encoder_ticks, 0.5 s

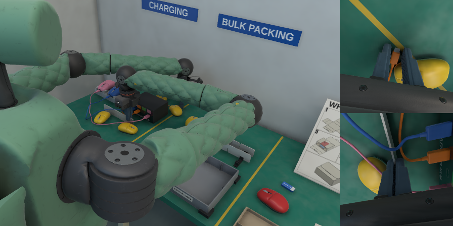R joints 81 25 -89 111 -99 91 -167, 654 61 38, 0 0 -100, 95 -30 0, 1. L joints 84 10 -92 71 85 -85 -13, 892 -115 14, 0 -1 -100, -96 -28 0, 18. Torso joints 579. Base. Camera -251 -452 750, 79 27 -55, 35 -93 4
2972,2327,1040,3308,924,3084,152,1,3006,2167,1007,2859,3014,1081,1903,18,579,0,0,2048

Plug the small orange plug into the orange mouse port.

2972,2327,1040,3308,924,3083,152,0,3004,2168,1007,2858,3013,1082,1903,0,579,0,0,2048
